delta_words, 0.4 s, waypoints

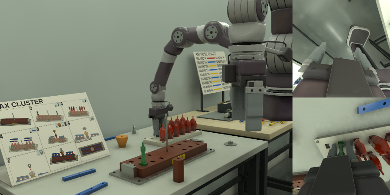R 52 357 1495, 0 100 0, 68 0 73, 31. L 201 129 628, -1 100 1, 3 -1 100, 94. Base. Camera 1222, 0 12 99, 100 3 0

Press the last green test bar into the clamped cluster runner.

R right 0 tipaway 0 close 31 L right 0 tipaway 0
